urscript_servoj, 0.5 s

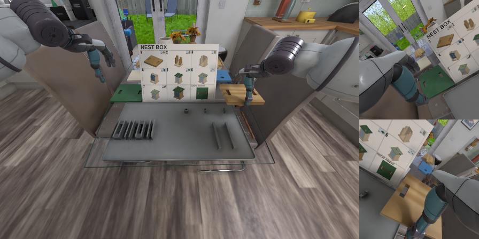R joints 129 63 -94 109 61 -62 54, 800 -302 99, 2 1 -100, 100 1 2, 119, tips 21 -29 143, 30 144 144, 6 144 146. L joints 121 65 -75 108 60 -65 44, 825 331 206, 18 -1 -98, -98 5 -18, 90, tips 21 -2 153, 30 -113 155, 6 -113 155. Torso joints 281. Base. Head 0 46. Camera 258 0 471, 70 0 -72, 0 -100 0
servoj([2.2445, 1.0935, -1.6434, 1.9030, 1.0643, -1.0885, 0.9353]) # right
rq_move(0) # right
set_thumb([0.021, -0.029, 0.143]) # right
set_index([0.030, 0.144, 0.144]) # right
set_middle([0.006, 0.144, 0.146]) # right
servoj([2.1185, 1.1349, -1.3019, 1.8878, 1.0540, -1.1356, 0.7664]) # left
rq_move(61) # left
set_thumb([0.021, -0.002, 0.153]) # left
set_index([0.030, -0.113, 0.155]) # left
set_middle([0.006, -0.113, 0.155]) # left
set_torso([0.281])
set_base([0.000, 0.000, 0.0000])
set_head([0.0011, 0.8022])

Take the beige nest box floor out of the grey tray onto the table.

servoj([2.2244, 0.8855, -1.6462, 1.5203, 1.1334, -0.9867, 0.7700]) # right
set_thumb([0.020, -0.018, 0.147]) # right
set_index([0.029, 0.131, 0.149]) # right
set_middle([0.006, 0.135, 0.148]) # right
servoj([2.1193, 1.1351, -1.3011, 1.8872, 1.0561, -1.1359, 0.7652]) # left
set_middle([0.006, -0.114, 0.155]) # left
set_torso([0.280])
set_base([0.000, 0.000, -0.0001])
